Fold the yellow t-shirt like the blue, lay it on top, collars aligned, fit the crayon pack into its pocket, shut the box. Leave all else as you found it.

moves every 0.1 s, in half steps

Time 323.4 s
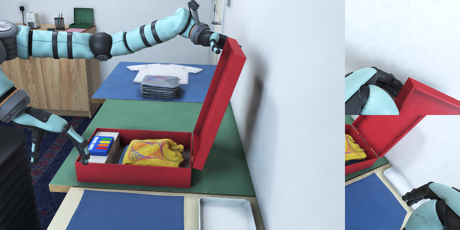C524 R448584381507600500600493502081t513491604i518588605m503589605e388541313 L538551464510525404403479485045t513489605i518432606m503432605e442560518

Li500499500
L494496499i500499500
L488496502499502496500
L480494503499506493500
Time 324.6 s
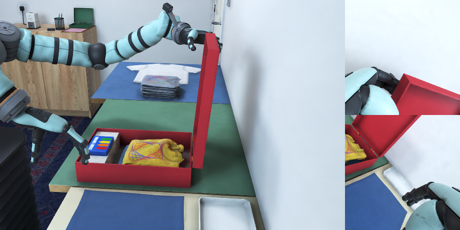C524 R448584381507600500600493502081t513491604i518588605m503589605e388541313 L521548464503524403400503498046t513490605i518431605m503431605e435572531

L458494503500510484500
L458498503500510484500
L458500505500512484500
L457502507502510486500
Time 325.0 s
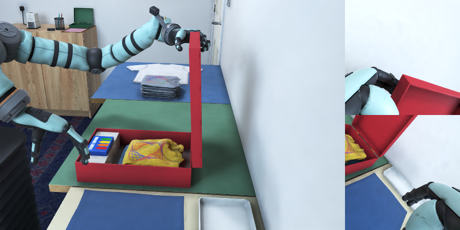C524 R448584381507600500600493502081t513491604i518588605m503589605e388541313 L512548465499524403401515505046t513490605i518431605m503431605e431577535

L457502504503510485500
L457504504503510485500
L458504503503510485500
L459504500503510485500
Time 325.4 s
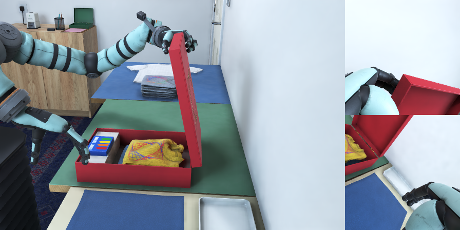C524 R448584381507600500600493502081t513491604i518588605m503589605e388541313 L503549466495527404404526512046t513490605i518431605m503431605e426582538

L459506500502508486500
L460510501503508485500
L461510503503508485500
L461510503503508485500
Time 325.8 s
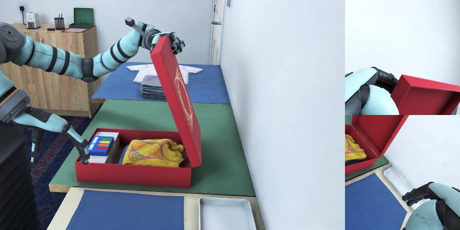C524 R448584381507600500600493502081t513491604i518588605m503589605e388541313 L495552466494531405409537518046t513490605i518431605m503431605e422588541

L461510503503508485500
L464512503506508485500
L464512503506508485500
L463514502504508486500
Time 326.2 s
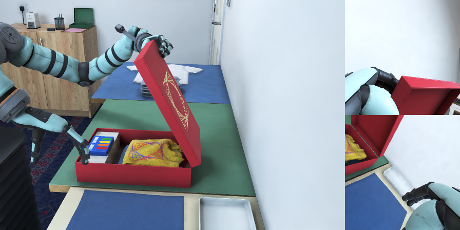C524 R448584381507600500600493502081t513491604i518588605m503589605e388541313 L486555466492536407416547525046t513490605i518432605m503431605e416594543

L462518500504508486500
L463518499506508485500
L470514498506506488500
L482508499504504492500
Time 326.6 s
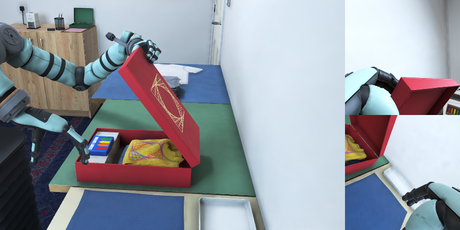C524 R448584381507600500600493502081t513491604i518588605m503589605e388541313 L480559466492540409421554530045t513490605i518432605m503431605e413597543

L490504500
hold
hold
L497496500499500498500
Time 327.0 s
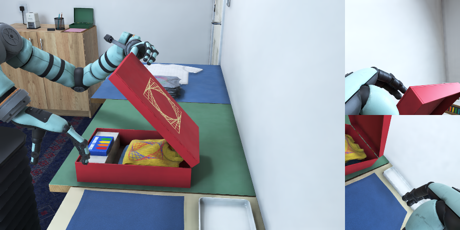C524 R448584381507600500600493502081t513491604i518588605m503589605e388541313 L479560466492541409423555532046t513490605i518432605m503431605e412598543

hold
hold
L491502502502502499500
L484506503503502495500
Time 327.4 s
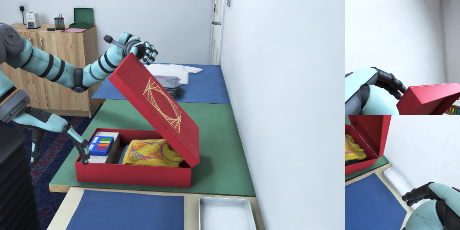C524 R448584381507600500600493502081t513491604i518588605m503589605e388541313 L478560466492541409423556532046t513490605i518432605m503431605e412598543

L477512503504502492500
L471516503504504489500
L471520503506504488500
L473520501507504487500
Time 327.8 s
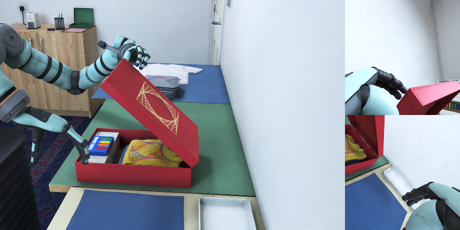C524 R448584381507600500600493502081t513491604i518588605m503589605e388541313 L472565467494545411429561536046t513490605i518432605m503431605e406603544

L474520500506504485500
L473520501504504486500
L474522503506504488500
L477522500507504487500
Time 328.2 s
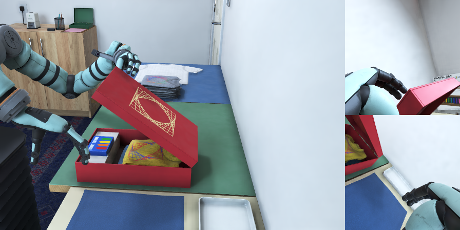C524 R448584381507600500600493502081t513491604i518588605m503589605e388541313 L467570467496549413436566540046t513490605i518432605m503431605e402606544

L478524498507504487500
L476524499506504488500
L477526500506504488500
L477524500507504487500
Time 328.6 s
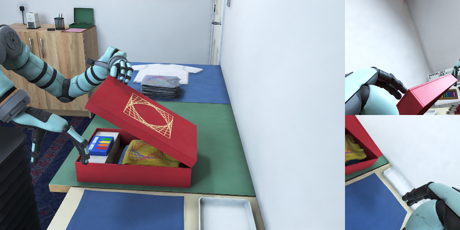C524 R448584381507600500600493502081t513491604i518588605m503589605e388541313 L463576467499554416444570545046t513490605i518432605m503431605e397610543

L477526500507502487500
L479528499506502488500
L480528498506502488500
L483528498508502488500e479518486
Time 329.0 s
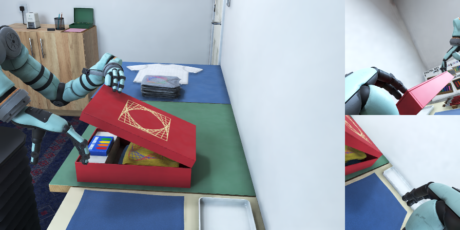C524 R448584381507600500600493502081t513491604i518588605m503589605e388541313 L459583466503558418452573549046t513490605i518432605m503431605e392613542

L484528500508502488500e480516488
L484528500507502487500
L483530501504500486500
L483530501504500486500
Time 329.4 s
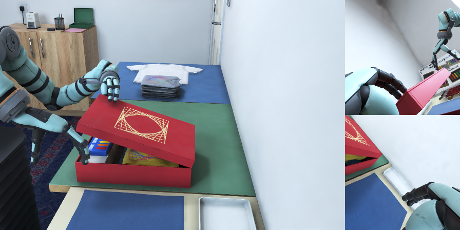C524 R448584381507600500600493502081t513491604i518588605m503589605e388541313 L456590466509561421459574553046t513490605i518432605m503431605e386617539

L487532503504500486500t499500500
L490532503503500488500
L490532500502498486500
L490530500502498486500
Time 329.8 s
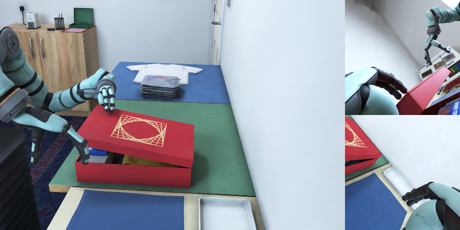C524 R448584381507600500600493502081t513491604i518588605m503589605e388541313 L453598467516562423467577555046t512490605i518432605m503431605e379621536

L492522499501500489500t501500500
L494516499501500492500
L496508501
hold
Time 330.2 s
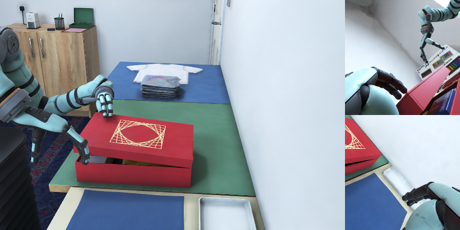C524 R448584381507600500600493502081t513491604i518588605m503589605e388541313 L452602467520561423472579555046t513491605i518432605m503431605e375623533

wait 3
L500498500
Lt501499500
hold
hold
L498498501t500499499
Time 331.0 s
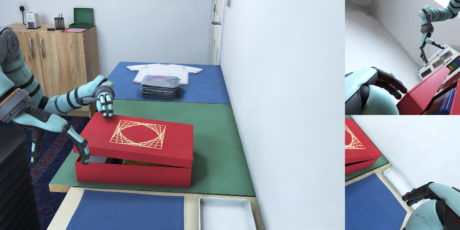C524 R448584381507600500600493502081t513491604i518588605m503589605e388541313 L453602467520561423472579555046t513490605i518432605m503431605e376623533

L498500504
L497502505
L498504507t499500500
L499502508
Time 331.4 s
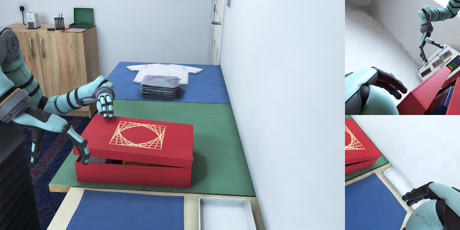C524 R448584381507600500600493502081t513491604i518588605m503589605e388541313 L453604468520561423472579555046t513490604i518432605m503431605e375623533

L498500507
L499500506
L499500506
L498498507
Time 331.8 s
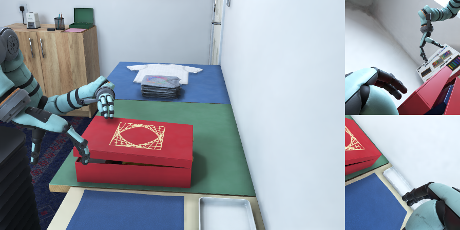C524 R448584381507600500600493502081t513491604i518588605m503589605e388541313 L453604469520561423472579555046t512490604i518432605m503431605e374623534

L498500507
L499500506
L498500504
L497500503
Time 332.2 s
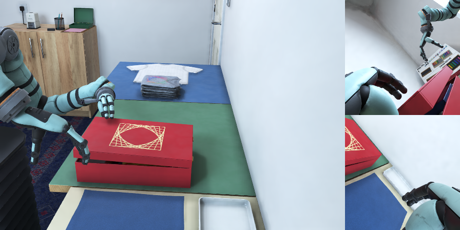C524 R448584381507600500600493502081t513491604i518588605m503589605e388541313 L453605470520561423472579555045t512489604i518432605m503431605e374623534

L497500503t500500501
L500500503
L500502503t501502501
L498502501
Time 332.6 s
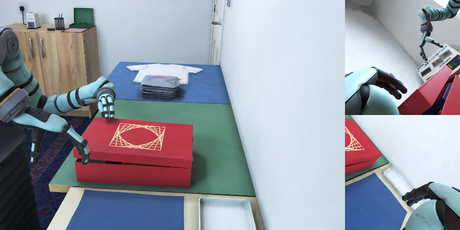C524 R448584381507600500600493502081t513491604i518588605m503589605e388541313 L453605471520561423472578555042t513486605i518432605m503431605e374623535

L498502501t500504500
L498498501t499506500
L499496498t499507500
Lt499508500
hold
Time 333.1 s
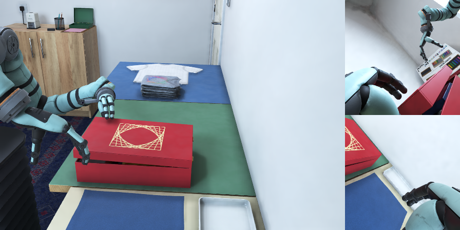C524 R448584381507600500600493502081t513491604i518588605m503589605e388541313 L453605471520561423472579555044t513488605i518432605m503431605e374623535

Lt499508500
hold
Lt499508500
L498500501t499509500
hold
Lt498509499
Lt498510499
L497500503
Lt498510500
hold
L500502503t499510500
Lt499511500
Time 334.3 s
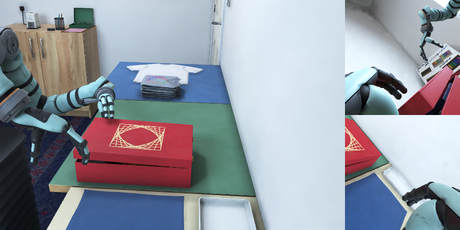C524 R448584381507600500600493502081t513491604i518588605m503589605e388541313 L453605471520561423472579555044t513488604i518432605m503431605e374623535

hold
L498504501
Lt498512500
L498498501t498513500
Lt498514499
Lt499509499
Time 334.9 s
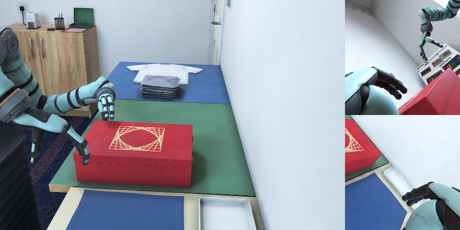C524 R448584381507600500600493502081t513491604i518588605m503589605e388541313 L453605471520561424472578555053t512497604i518432605m503431605e374623535

Lt501495500
Lt501492501
Lt501492501
L498496501t501500500i500495500m500495500
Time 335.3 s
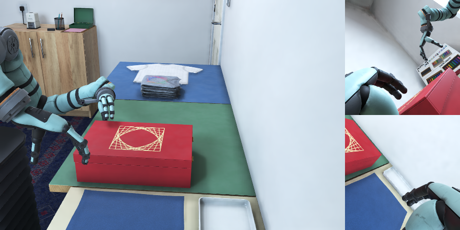C524 R448584381507600500600493502081t513491604i518588605m503589605e388541313 L453605471520561423472578555048t512492605i518432605m503431605e373623535

L498494510t500508500i500490500m500490500
L496490521t500514500i500485500m500485500
L497486531t500515499i500488500m500485500
L497480538i500493500
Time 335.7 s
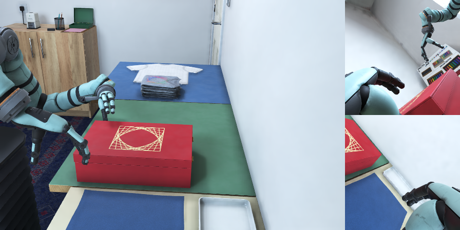C524 R448584381507600500600493502081t513491604i518588605m503589605e388541313 L452604475520561423472579555075t512505605i518417606m503417606e373622538

L497476541t500505499i500495499
L496476539
L494474538
L496470537
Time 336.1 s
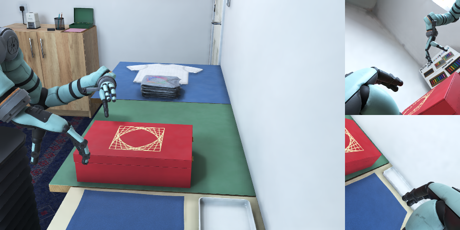C524 R448584381507600500600493502081t513491604i518588605m503589605e388541313 L452599484520561423472578555081t512509604i518412605m503412605e372618544

L495466535
L495464535
L495460532
L495458529
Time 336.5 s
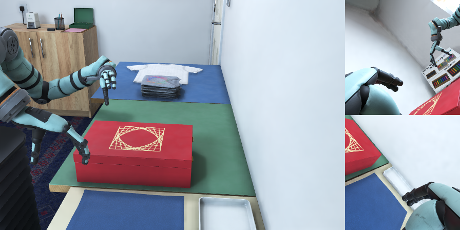C524 R448584381507600500600493502081t513491604i518588605m503589605e388541313 L451591492520561424472578555081t512510604i518412605m503412605e372613550

L497456528
L496454527
L496460521
L496470514
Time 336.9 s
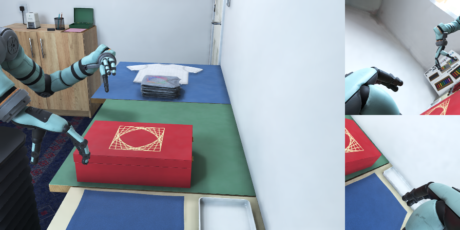C524 R448584381507600500600493502081t513491604i518588605m503589605e388541313 L450582498520561424472578555081t512510604i518412605m503412605e374608555

L498482507
L498492501
hold
hold
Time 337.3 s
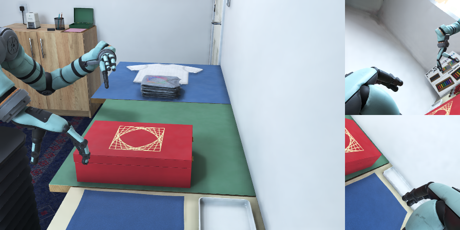C524 R448584381507600500600493502081t513491604i518588605m503589605e388541313 L450580498520561423472578555081t512510604i518412605m503412605e374607556

hold
hold
hold
hold
